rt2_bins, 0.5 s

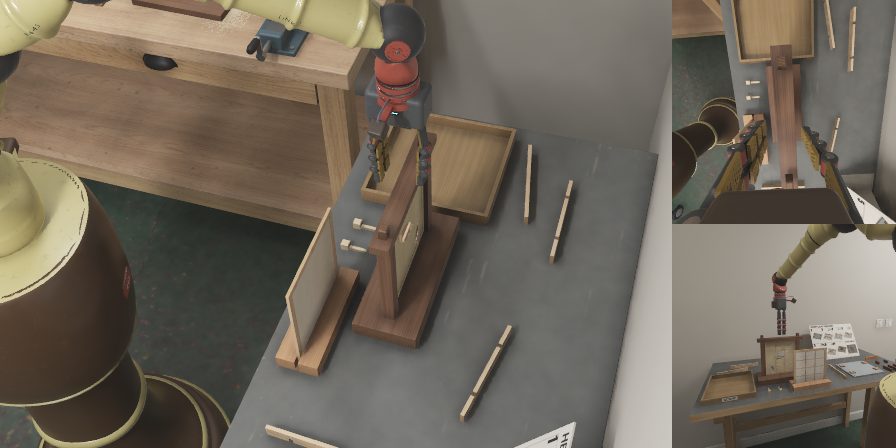R 729 -4 304, 0 1 -100, 92 -39 -1, 54. Camera 690 -983 1355, -5 64 -77, 100 -3 -9

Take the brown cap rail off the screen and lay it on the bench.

0 129 127 128 128 127 131 150
